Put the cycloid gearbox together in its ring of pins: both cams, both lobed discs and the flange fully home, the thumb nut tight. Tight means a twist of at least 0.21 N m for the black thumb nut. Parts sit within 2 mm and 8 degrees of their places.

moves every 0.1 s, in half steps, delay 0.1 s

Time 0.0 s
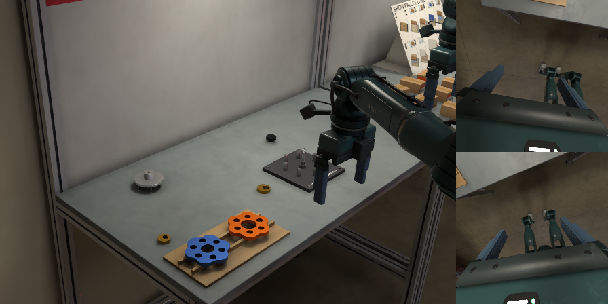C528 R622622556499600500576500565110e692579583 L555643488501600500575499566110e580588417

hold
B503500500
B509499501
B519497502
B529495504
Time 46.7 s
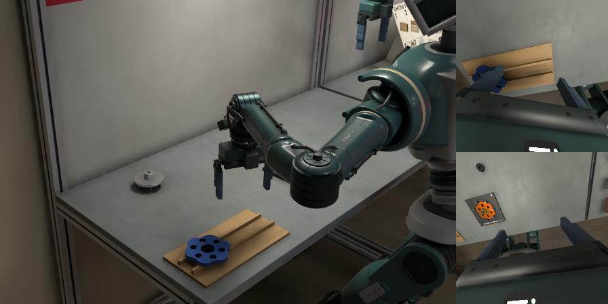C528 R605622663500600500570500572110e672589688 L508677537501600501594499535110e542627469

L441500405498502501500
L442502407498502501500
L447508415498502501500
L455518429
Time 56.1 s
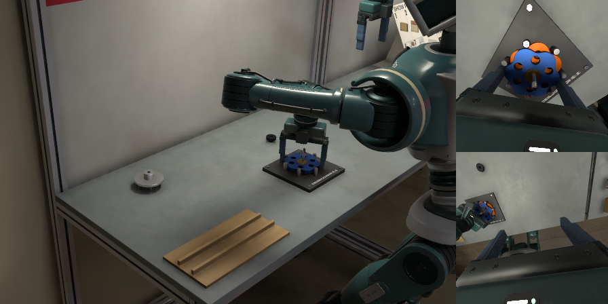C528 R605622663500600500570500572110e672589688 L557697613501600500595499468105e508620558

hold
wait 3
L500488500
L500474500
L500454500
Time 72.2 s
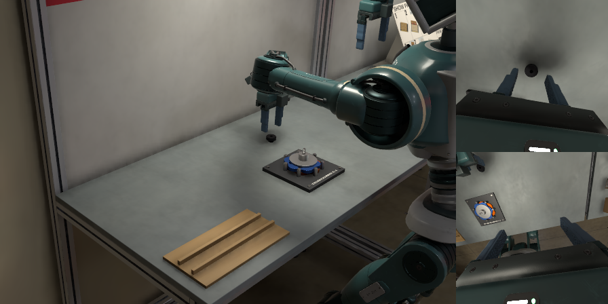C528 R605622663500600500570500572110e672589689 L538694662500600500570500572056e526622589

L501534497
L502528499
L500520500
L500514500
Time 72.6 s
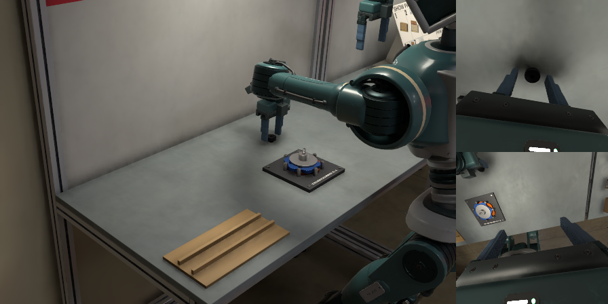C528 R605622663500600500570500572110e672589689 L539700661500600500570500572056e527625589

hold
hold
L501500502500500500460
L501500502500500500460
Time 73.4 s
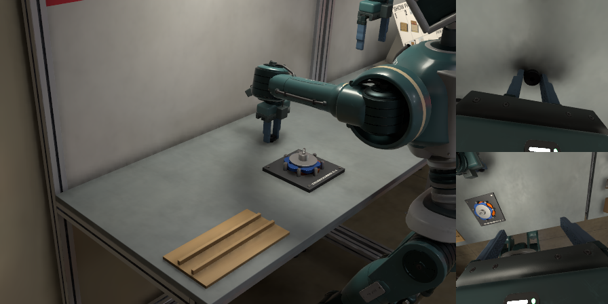C528 R605622663500600500570500572110e672589689 L539701662500600500569500572031e527626589

hold
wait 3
L500486500
L500470500
L500448500500498500500
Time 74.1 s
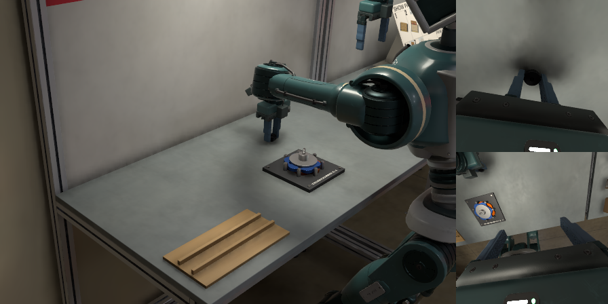C528 R605622663500600500570500572110e672589689 L539699662500600501570500572031e527625589

L501434497500494500500e491458493
L504418491500482500500e488450488
L510414478500472500500e482448478
L520434455499466498500e473456463
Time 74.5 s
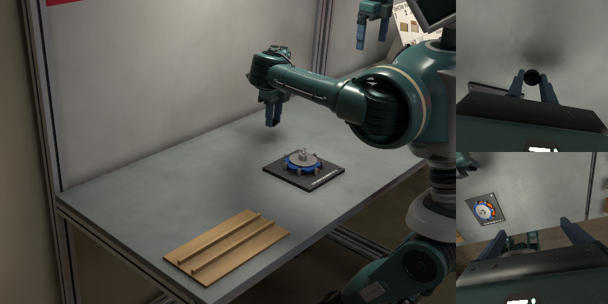C528 R605622663500600500570500572110e672589689 L540683659500600501561500579031e524615586

L526462435499462498500e467464452
L530486426500460500500e465476446
L530496426500460500500e470482450
L531502428499460498500e475486454
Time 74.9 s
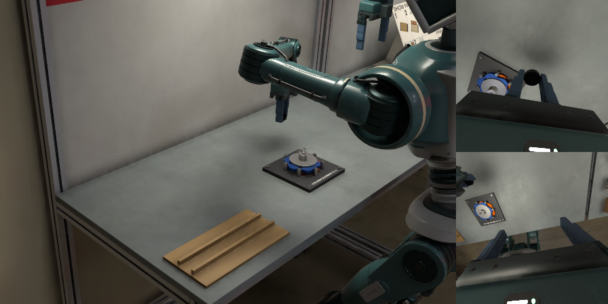C528 R605622663500600500570500572110e672589689 L546678643499600501533499594031e517609576

L531502428499460498500e479486457
L532502425500460500500
L533502422500462500500
L534500424500466500500
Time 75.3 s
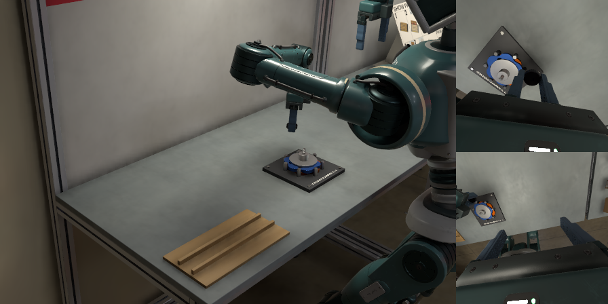C528 R605622663500600500570500572110e672589689 L552678629499600501508499600031e512606566

L531502428499470498500
L527506440499478498500
L519510454499486498500e495494480
L511512472498492501500e498496492
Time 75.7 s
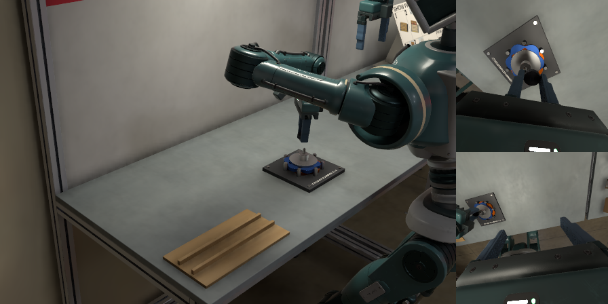C528 R605622663500600500570500572110e672589689 L557679616500600501492499600031e510605559

L505514490
hold
L500504500
hold
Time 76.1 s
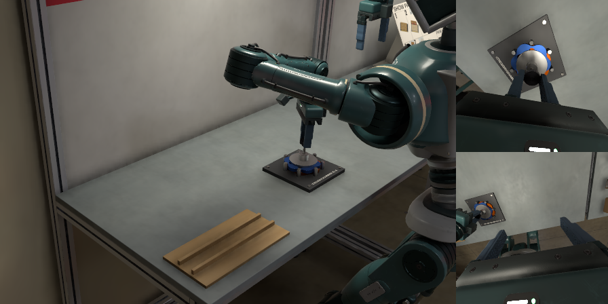C528 R605622663500600500570500572110e672589689 L558681614499600500490500600031e510606560

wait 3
L497502499
L497506499499502498500
L500508500
L500508500
L500508500
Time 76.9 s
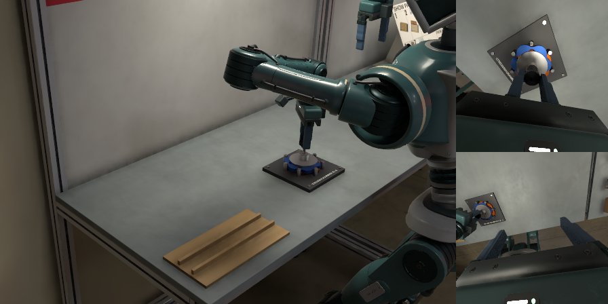C528 R605622663500600500570500572110e672589689 L558682614500600500491500600031e510607559

L500510500
L500510500
L500510500
L500510500
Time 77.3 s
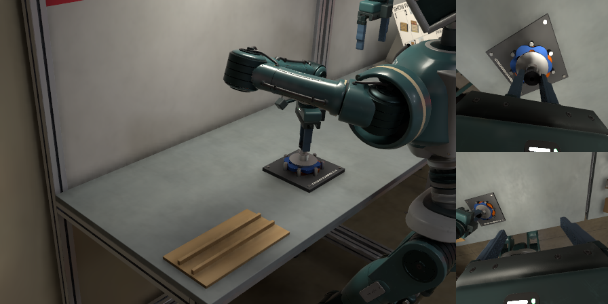C528 R605622663500600500570500572110e672589689 L557684614500600500491500600031e510608560

L500510500
L500508500
hold
L499504498
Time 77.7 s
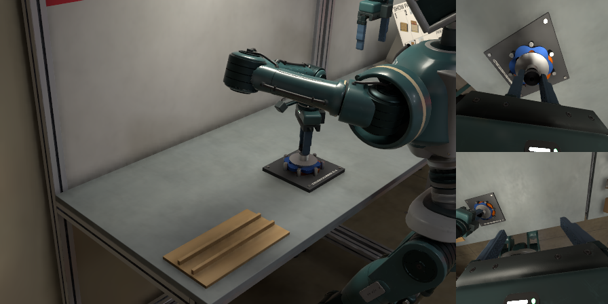C528 R605622663500600500570500572110e672588689 L558686614500600500491500600031e510609560

hold
hold
L499504498500546500500
L499504498499592503500e501498502
L499504498499614503500
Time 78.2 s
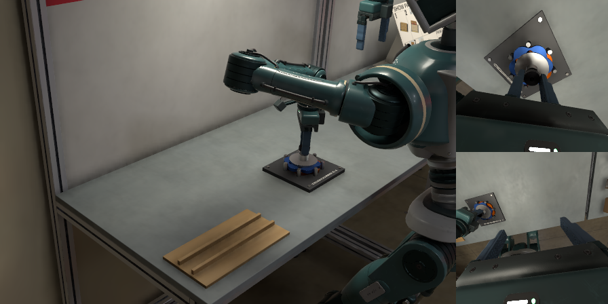C528 R605622663500600500570500572110e672589689 L558686614500600500522500598031e510609560

L499504498498616501500
L499504498498616501500e500498500
L499504498498616501500
L499504498498616501500
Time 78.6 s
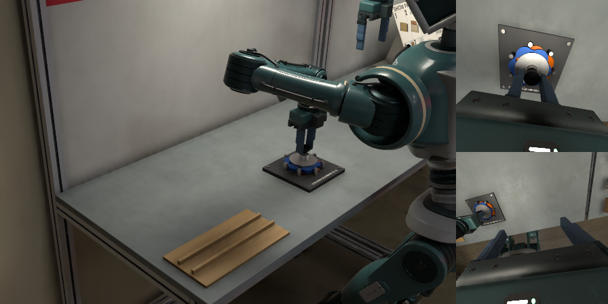C528 R605622663500600500570500572110e672589689 L558686614499600501587500550031e510609560

L499504498498616501500e500498500
L499504498498618501500
L499504498498618501500
L499504498499616503500e500500500
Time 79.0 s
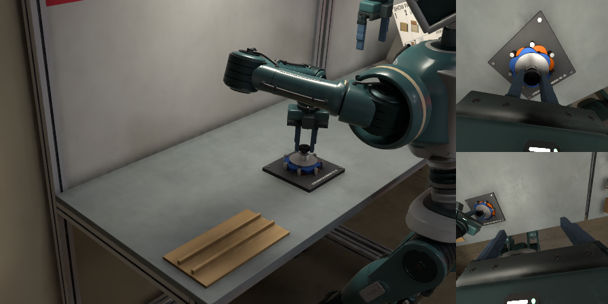C528 R605622663500600500570500572110e672589689 L558686614500600501595500469031e509609559

L497504499499616503500
L497504499499616503500
L497504499498616501500e501498502
L497504499498616501500
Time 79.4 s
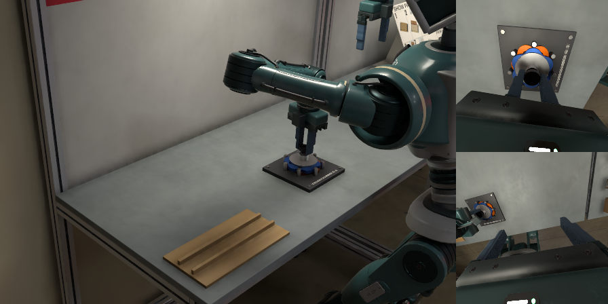C528 R605622663500600500570500572110e672589689 L557686614501600501542501409031e510609559

L499504498499618503500
L499504498501616502500e500502500
L500504500498616501500
L500504500498616501500
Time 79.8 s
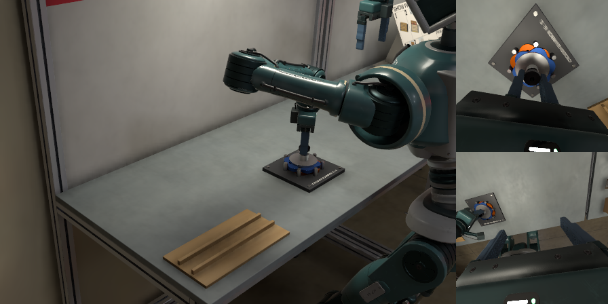C528 R605622663500600500570500572110e672588689 L557686615501600500461501408031e510609560

L499504498500618500500e500500500
L499504498500618500500
L499504498498616501500
L499504498498616501500e502500503
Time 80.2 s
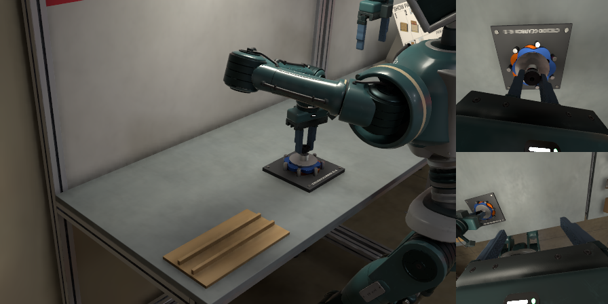C528 R605622663500600500570500572110e672588689 L558686615501600500405501467031e510609560

L499504498499616503500
L499504498499616503500
L499504498498610501500e498498501
L499502498498570501500
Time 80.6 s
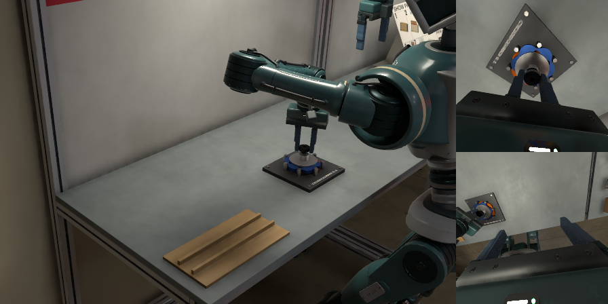C528 R605622663500600500570500572110e672589689 L558686615501600500411501546031e510609560

L499502498498528501500
hold
hold
L499504498500500500511
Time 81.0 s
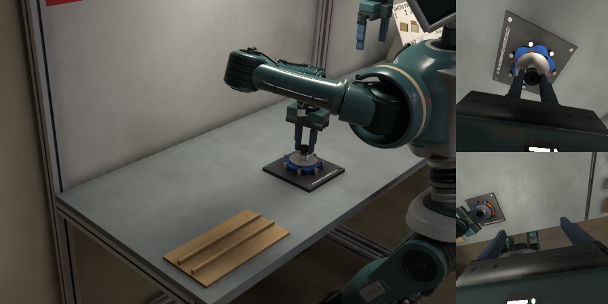C528 R605622663500600500570500572110e672588689 L558686615500600500418500557031e510608560

hold
hold
hold
L500498500500494500500
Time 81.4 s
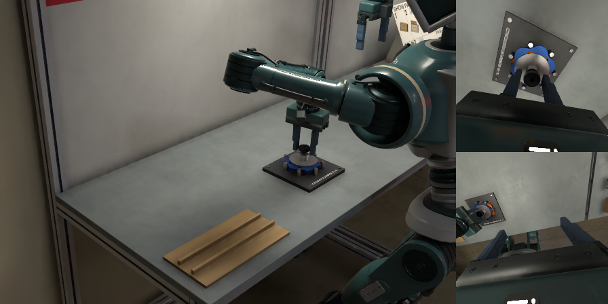C528 R605622663500600500570500572110e672588689 L558687614500600500418501557042e510609560

L500498500500456500500
L500500500500414500500
L500502500500394500500e499500498
L500500500500390500500
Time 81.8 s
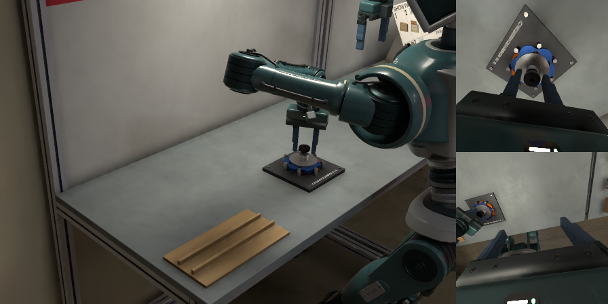C528 R605622663500600500570500572110e672588689 L557687614501600500400501500042e510609560

L500500500500388500500e499494498
L500500500500388500500
L500500500500388500500
L500500500502390499500e501498497
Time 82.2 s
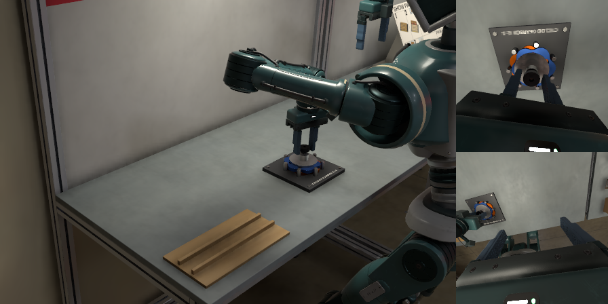C528 R605622663500600500570500572110e672588689 L558687614501600500424500435042e510609560

L500500500502390499500
L500500500500388500500
L500498500500388500500
L500500500500388500500e501498502
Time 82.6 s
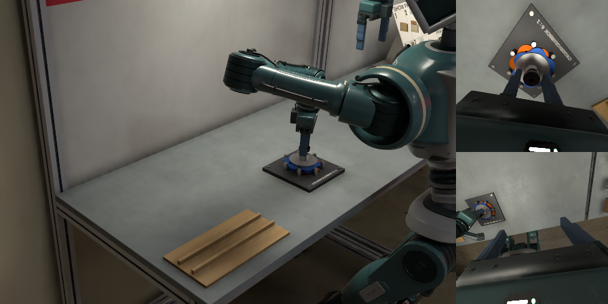C528 R605622663500600500570500572110e672589689 L557687614500600501494501400042e509609560

L500500500500390500500
L500500500500390500500
L500500500502388499500e500498500
L500502500502388499500
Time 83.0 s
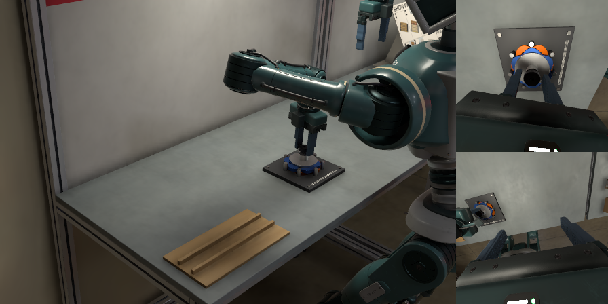C528 R605622663500600500570500572110e672589689 L557687614500600501568501427042e510609560

L500500500500388500500
L500500500499388498500e501500502
L500500500502390499500
L500500500502390499500
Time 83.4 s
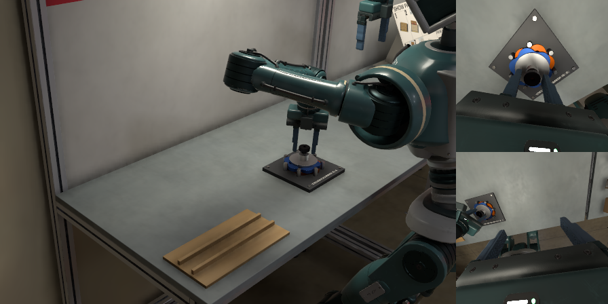C528 R605622663500600500570500572110e672589689 L557687614499600501600501498042e510609560

L500500500502388499500e501500502
L500500500499388498500
L500500500500390500500
L500500500500390500500e501498502
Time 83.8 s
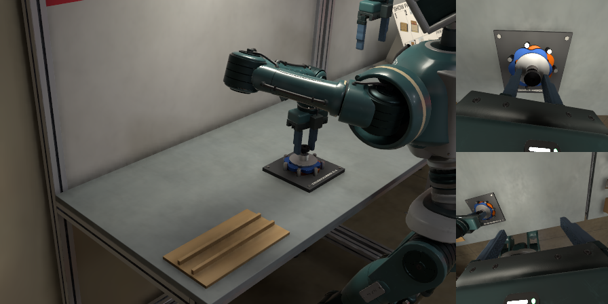C528 R605622663500600500570500572110e672589689 L557687614499600500571500571042e510609560

L500500500502388499500
L500500500502396499500
L499500498500434500500
L500500500500474500500
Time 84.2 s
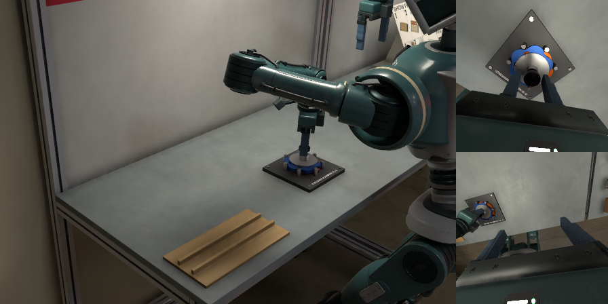C528 R605622663500600500570500572110e672589689 L557687614499600500510500599042e510609560

hold
L500500500500500500460
hold
hold
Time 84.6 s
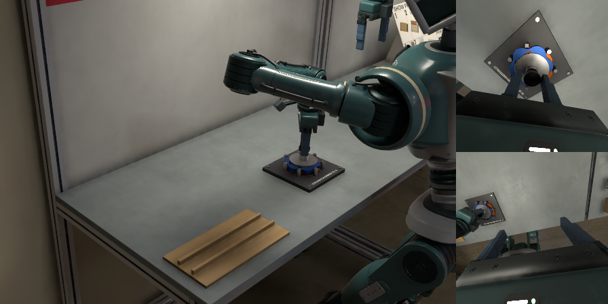C528 R605622663500600500570500572110e672589689 L557687614499600500508500600031e510610560

hold
L500500500500508500500
L500500500500546500500
L500500500500586500500e499496498
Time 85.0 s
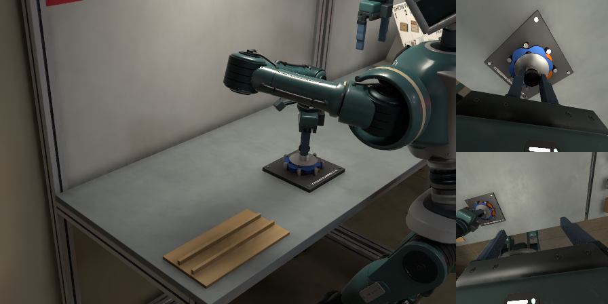C528 R605622663500600500570500572110e672589688 L557687615499600500521500598031e510610560

L499500498498606501500
L499500498498610501500
L499500498498612501500e499498498
L499500498498612501500
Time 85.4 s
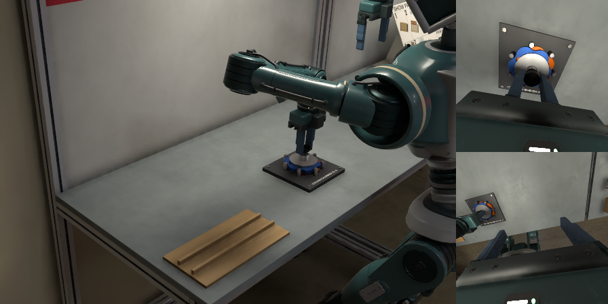C528 R605622663500600500570500572110e672589689 L557687615500600501584500555031e510609560

L499500498498612501500e500496500
L499500498499610503500
L499500498499612503500
L499500498499612503500e500496500
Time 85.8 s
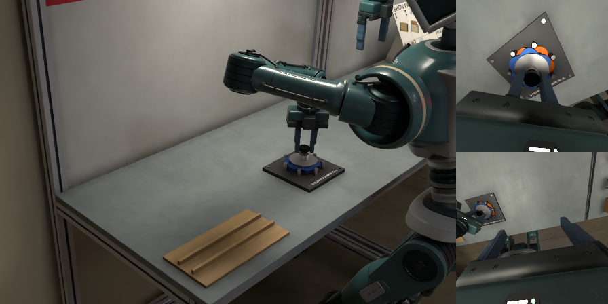C528 R605622663500600500570500572110e672588689 L558687615501600501597500477031e509610559

L499500498499612503500
L499500498499610503500
L499500498499610503500e501496502
L497502499499612503500
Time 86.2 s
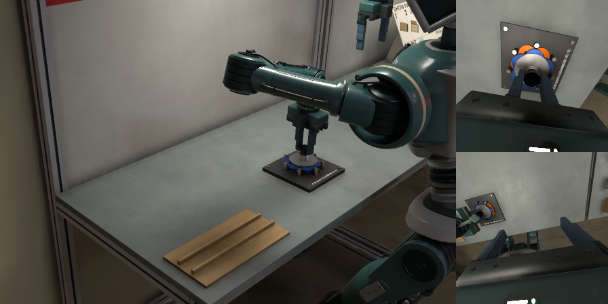C528 R605622663500600500570500572110e672588689 L558687615501600501551500414031e509609559

L497502499499612503500e502494503
L497502499501612502500
L497502499501612502500
L497502499501612502500e500498500
